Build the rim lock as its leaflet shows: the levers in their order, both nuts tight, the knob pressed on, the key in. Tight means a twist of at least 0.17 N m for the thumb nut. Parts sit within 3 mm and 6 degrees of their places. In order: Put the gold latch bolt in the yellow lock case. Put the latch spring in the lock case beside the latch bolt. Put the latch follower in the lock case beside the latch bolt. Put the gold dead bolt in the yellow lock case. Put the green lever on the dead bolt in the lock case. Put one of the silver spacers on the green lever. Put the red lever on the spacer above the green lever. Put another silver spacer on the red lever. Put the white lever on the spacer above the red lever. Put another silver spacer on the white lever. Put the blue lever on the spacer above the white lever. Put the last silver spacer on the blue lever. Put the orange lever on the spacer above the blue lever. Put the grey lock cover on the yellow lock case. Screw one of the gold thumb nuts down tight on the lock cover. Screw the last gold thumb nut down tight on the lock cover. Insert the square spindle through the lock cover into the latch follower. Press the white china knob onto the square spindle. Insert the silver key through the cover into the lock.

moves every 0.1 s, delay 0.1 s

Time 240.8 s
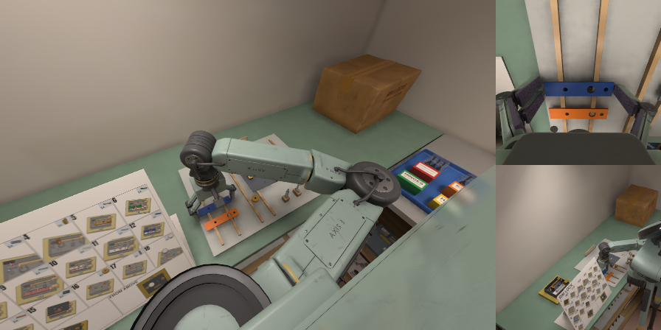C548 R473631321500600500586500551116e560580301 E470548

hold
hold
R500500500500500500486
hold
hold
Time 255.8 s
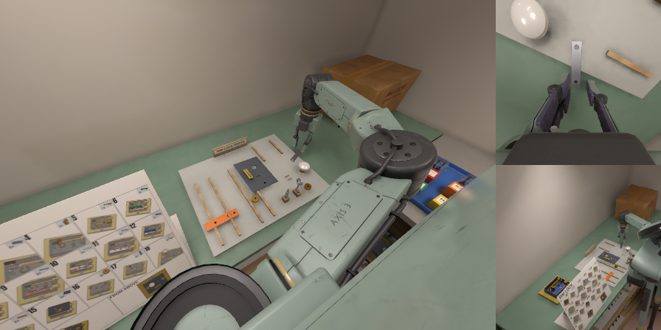C548 R554625388499600500418500558028e560558299 E470548

hold
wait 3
R500503500500501500500
R501505500500502500500
R501505500
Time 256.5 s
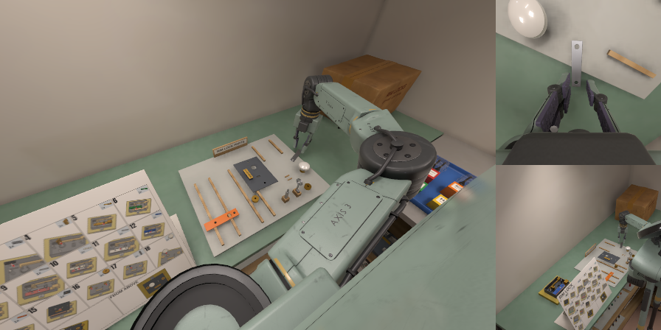C548 R554626388499600500419500558028e560558299 E470548

hold
hold
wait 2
R500501500
R500502500
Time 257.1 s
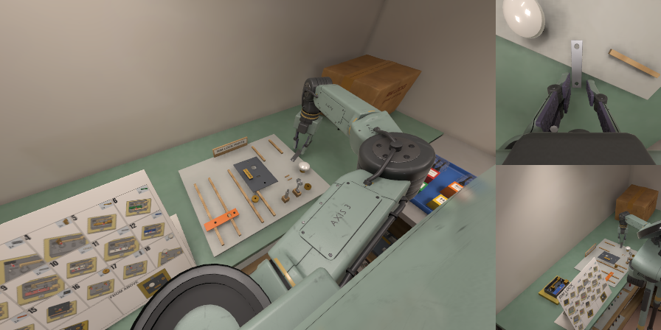C548 R554627388499600500419500559028e560558299 E470548

R501504500
R501505500501500500500
R501506499
R501506499
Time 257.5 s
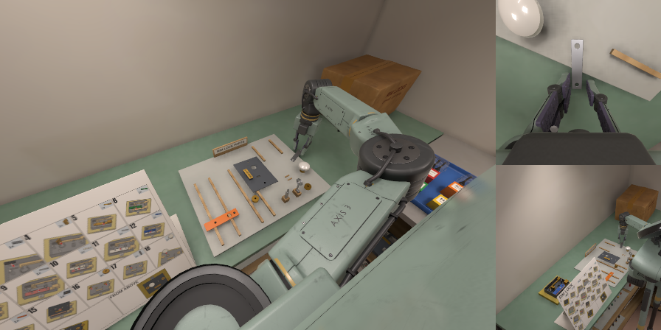C548 R555629388499600501419499559028e560559298 E470548

R502504499500501499500
R501503500
hold
hold
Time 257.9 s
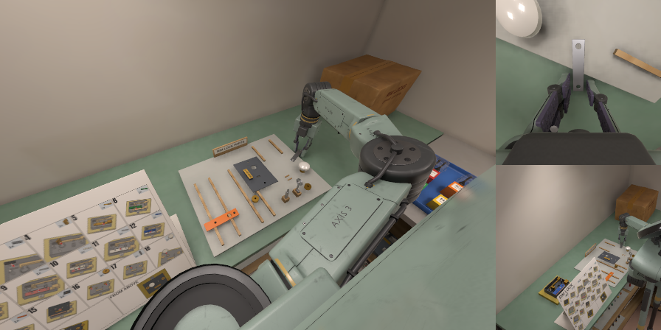C548 R555631388500600501420500560028e561560298 E470548

hold
R500500500500500500484
hold
hold
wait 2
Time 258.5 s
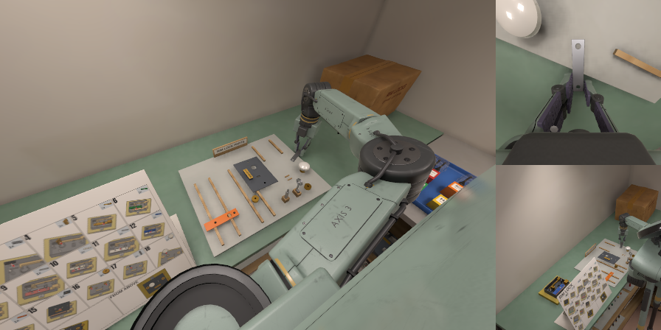C548 R555631388500600501420500560018e561560298 E470548

hold
R500500500500500500494
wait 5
R500497500
R500494500
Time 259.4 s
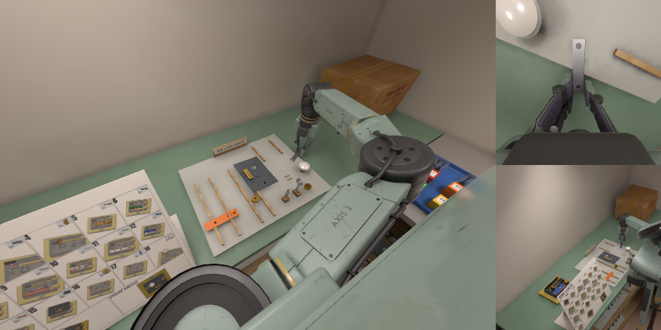C548 R555631388500600500420500560017e561560298 E470548

R500489500
R499485500500499500500
R494479501500497500500
R488475501500494500500
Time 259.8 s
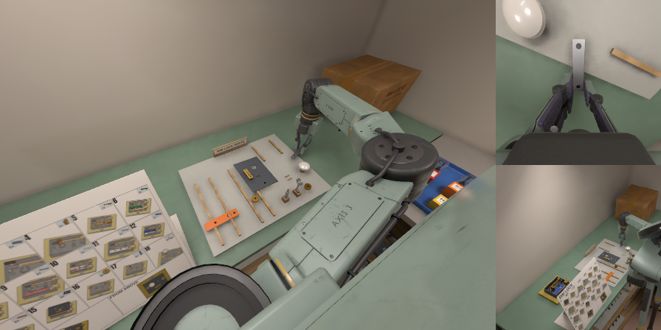C548 R555625388500600501419500559017e560557298 E470548

R480470501500490500500
R475469500500487500500
R469475497499485500500
R465483493499484500500
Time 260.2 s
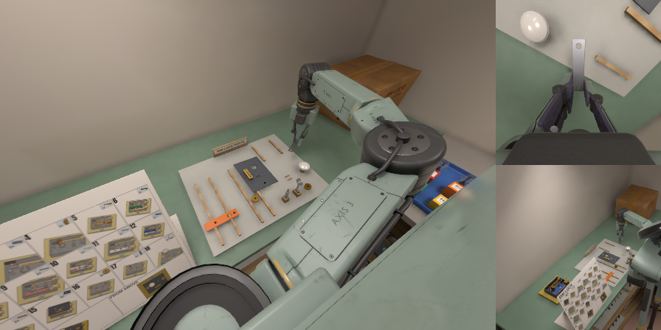C548 R546613388500600501411500546017e557551298 E470548

R462492489500482500500
R461496486500481501500
R460499484499481501500
R460500485499481500500
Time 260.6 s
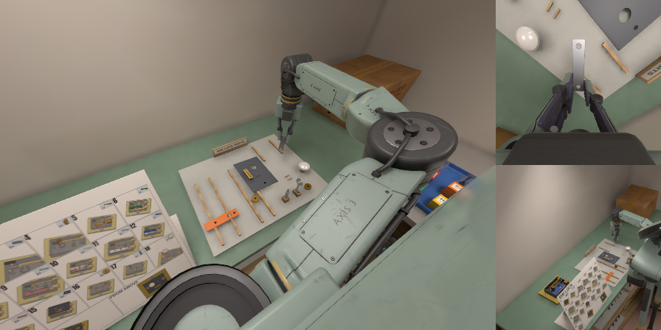C548 R530610384500600501402500522017e557548297 E470548

R460501485500481500500
R461500485500482500500
R461499485500481501500
R460499485499481501500e499510507
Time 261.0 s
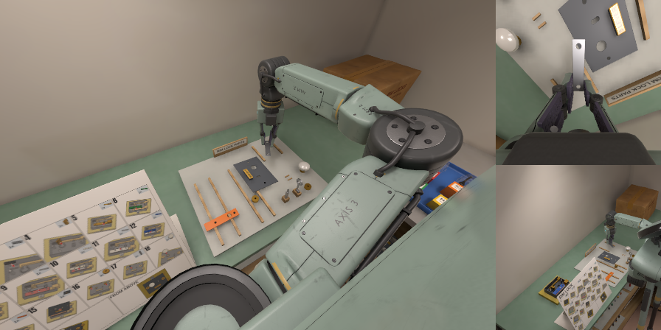C548 R514610377501600501400501495017e556546297 E470548

R460499485499481500500e499517510
R460500484499481500500
R461500484500481500500
R461499484500481500500
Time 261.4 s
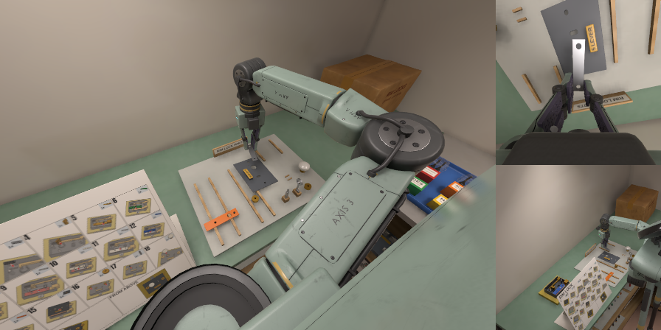C548 R497610371500600501405501468017e555550301 E470548

R460500485500481500500
R460500486499482500500
R459500485499481500500
R461500485500481500500
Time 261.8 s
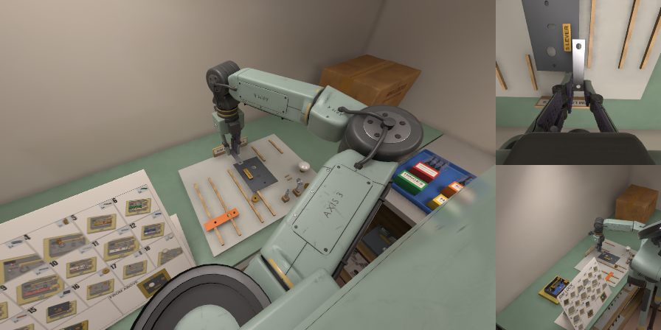C548 R481610364501600501418501443017e549550307 E470548

R461500485500481501500
R460500485500481501500
R459499485500481500500
R460499484500481500500
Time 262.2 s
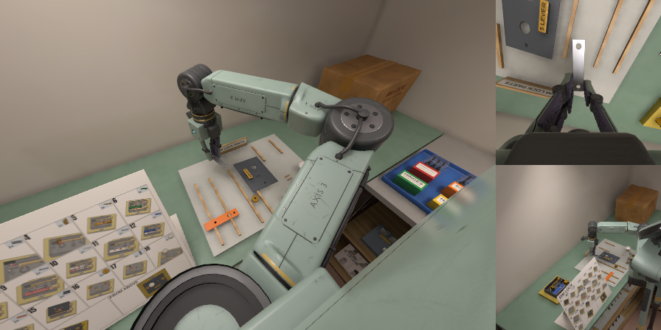C548 R464610358500600501436501423017e541550313 E470548

R460500482500481500500
R459501480500481500500
R459500478500481500500
R457499476499481501500
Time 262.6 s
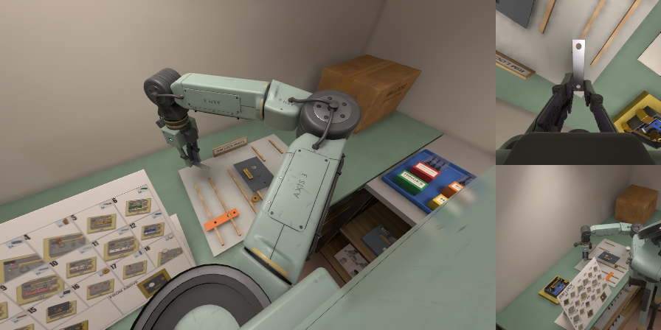C548 R448610351501600501459502409017e531550320 E470548

R457500476499481501500
R457501476500481500500
R457501476500481500500
R457501475500481501500
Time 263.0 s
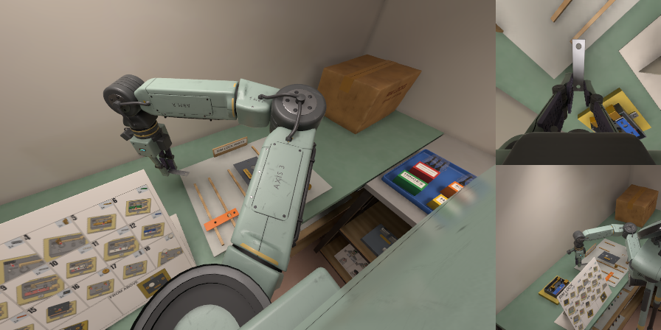C548 R430610341501600501486501401017e517550326 E470548

R456501475500481501500
R457501476500481501500
R456500476500481500500
R457500476500481500500
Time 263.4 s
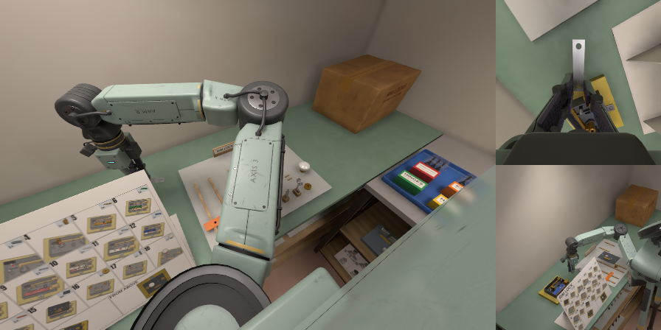C548 R412610330500600501514501401017e500551330 E470548

R458501476500481501500
R458501477500482501500
R459502477500483501500
R463503479500485501500
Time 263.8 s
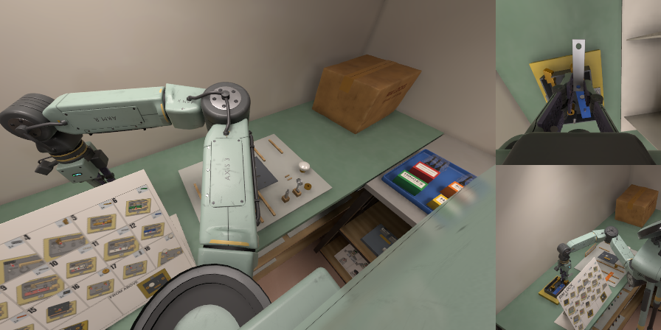C548 R394610321500600501539501408017e482552330 E470548

R469507482500489501500
R475510486500494500500
R481512490
R485511492
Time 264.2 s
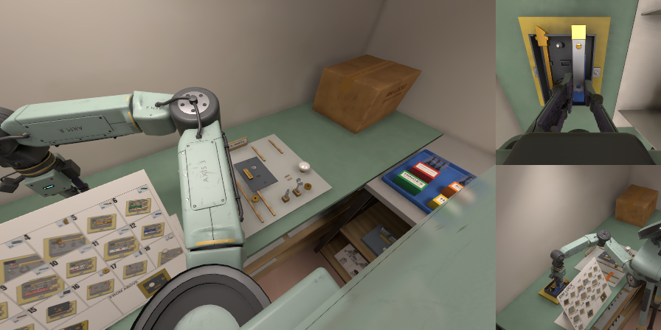C548 R382614314500600500551500414017e470555329 E470548

R490508494
R493506496500500501500
hold
R499501499
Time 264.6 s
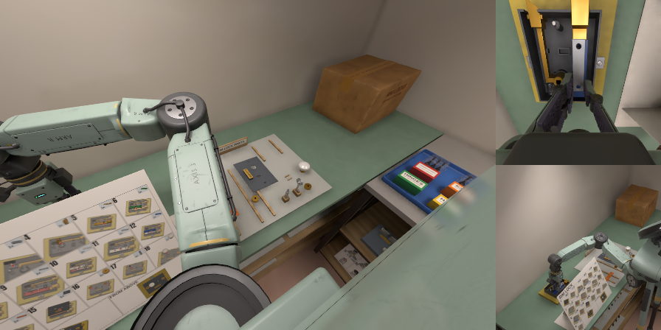C548 R378617311499600500551501414017e467556328 E470548

hold
hold
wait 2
R501501500
R501503499
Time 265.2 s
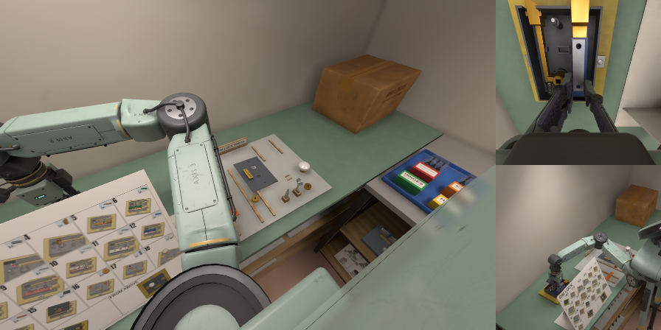C548 R378617311499600500551501414017e467556328 E470548

R501504499
R501504499
R501504499
hold
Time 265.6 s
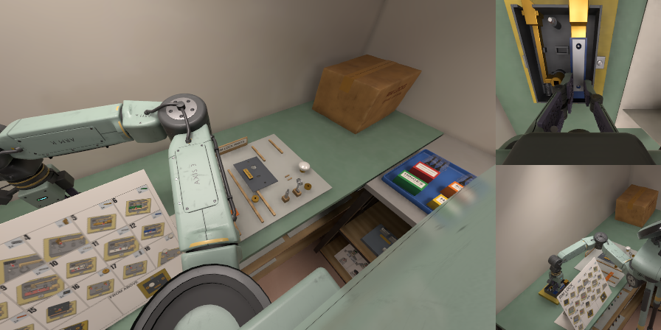C548 R378619311499600500551501414017e467557328 E470548

R500502500
hold
hold
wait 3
R500500500500500500514
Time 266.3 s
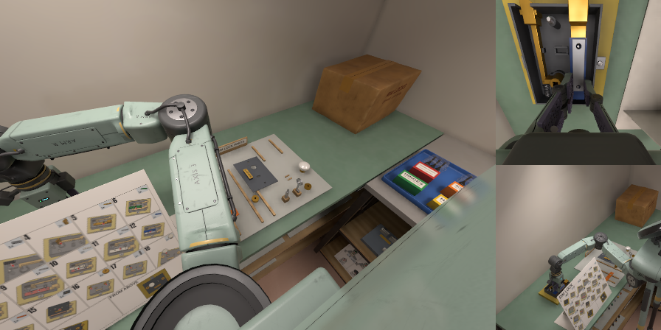C548 R378619311499600500551501414017e467557328 E470548

R500500500500500500504
hold
hold
hold
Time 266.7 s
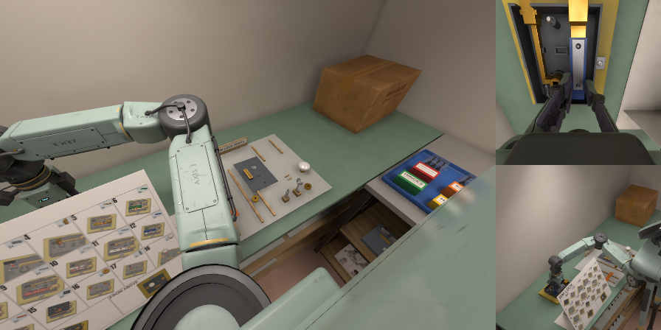C548 R378619311499600500551501414022e467557329 E470548

hold
R500497500
R501493500
R503487502
R507483504500500500505
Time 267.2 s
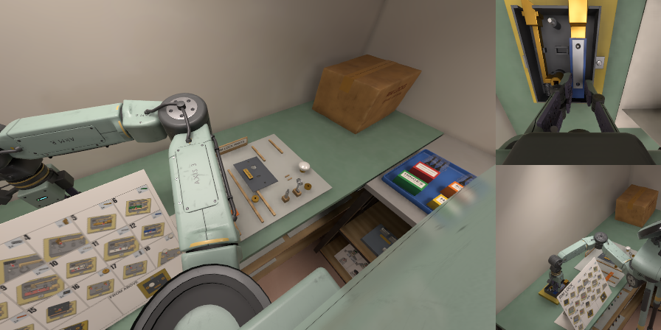C548 R379617311499600500551501414022e468556328 E470548

R516483509500498500500
R525486514500496500508
R534490520500491500500
R540494523500487499510
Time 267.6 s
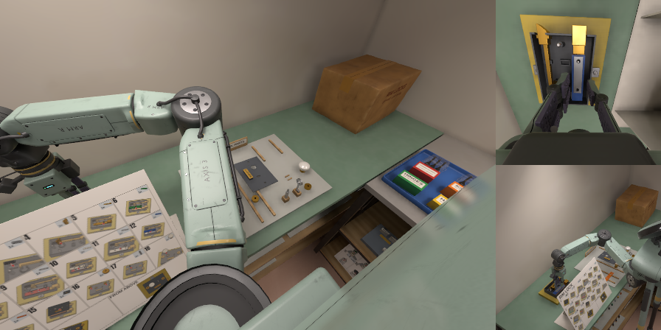C548 R388610316498600501557501418031e478553330 E470548

R544497524500484499500
R544499523500482499514
R544499523500481499500
R543499523500482499514
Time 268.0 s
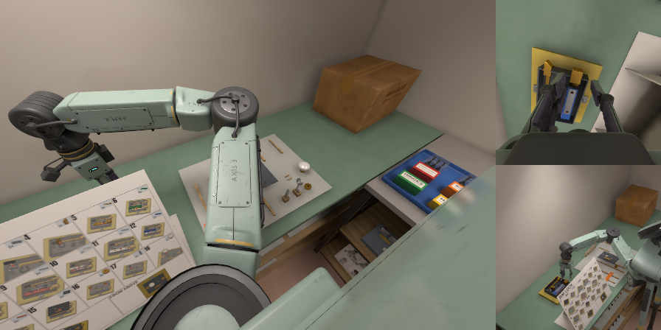C548 R406610326499600501575501434049e497555331 E470548

R544500524500481499500e542512498
R545500524500481499514
R544500523500482499500
R544500523500482499515
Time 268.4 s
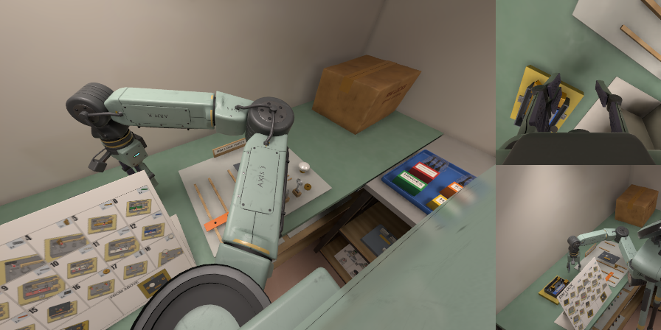C548 R425610336499600501590501457066e515560329 E470548

R544500524500482499500
R545500524500481499514
R543500519500482499500
R541500513500482499511e533501484
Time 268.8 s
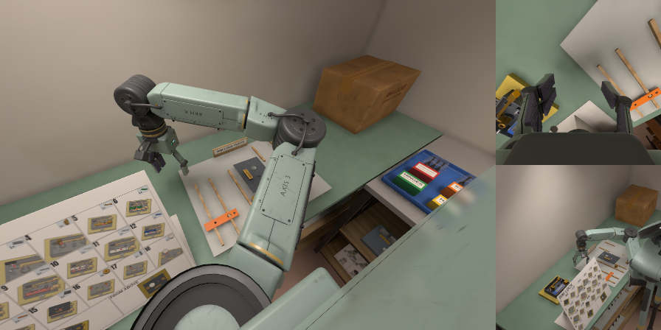C548 R443610345499600500598501482083e530564324 E470548

R538498500500482499500
R534497485500482500512e532497480
R530497473500483500500e532487475
R528498466500484499511
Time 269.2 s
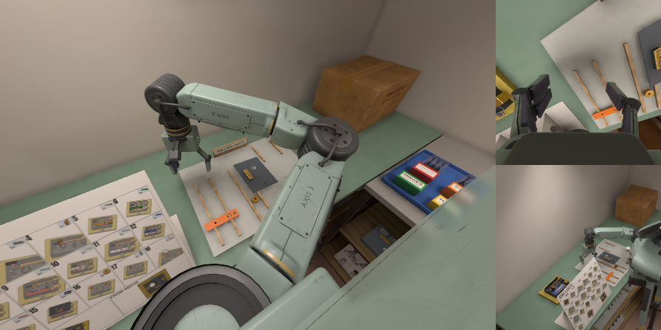C548 R457609341499600501600501508099e544562315 E470548

R527498462500484499500e529495475
R527498460500484500510
R527498461499484500500
R526498463499484500510e526502471
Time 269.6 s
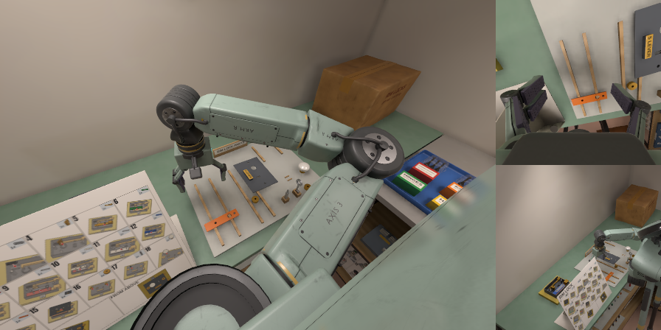C548 R469608325499600501595501530112e556563304 E470548

R525497465499485499500
R522497467499487499506
R517498475499490500500e516502477
R511500484499493500500e511495482
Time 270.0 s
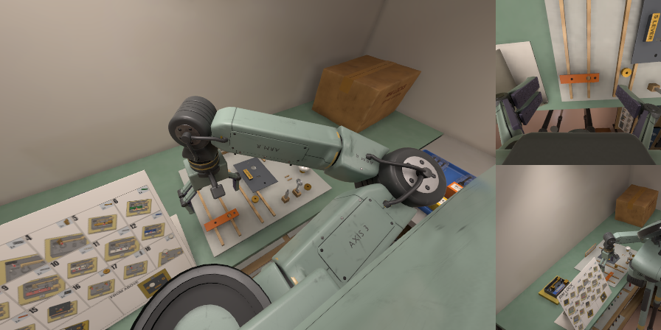C548 R478607312499600501588500548120e565563293 E470548

R505500492
hold
hold
hold
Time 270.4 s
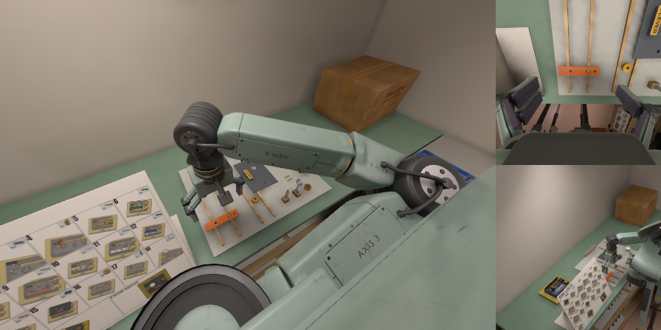C548 R479607310499600500586500550120e566562291 E470548

R500500500
R500504500e499504500
R500512500e500512500
R500520500e500519500
R500525500e500522500
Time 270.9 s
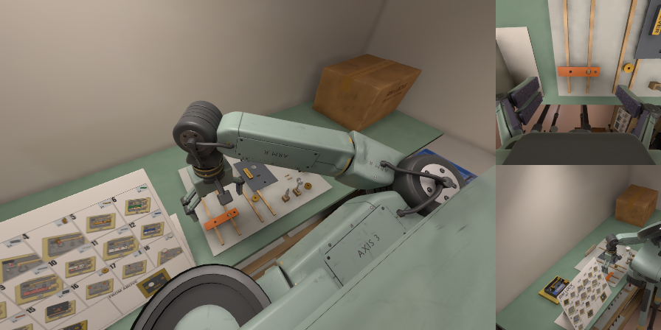C548 R479608310499600500586500550120e566563291 E470548

R500525500e500523500
R500521500e500521500
R500519500e500519500
R500518500e500518500
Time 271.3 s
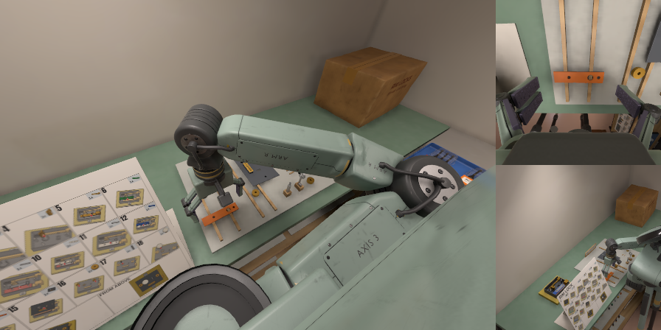C548 R479609310499600500586500550120e567564291 E470548

R500517500e500517500
R500516500e500517500
R500514500e499516500
Re499510500
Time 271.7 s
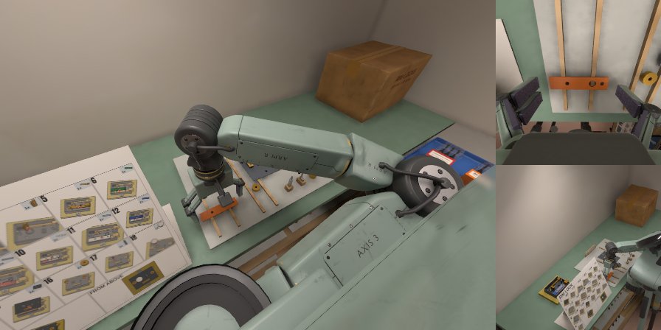C548 R479609310499600500586500550120e566564291 E470548

hold
hold
hold
hold
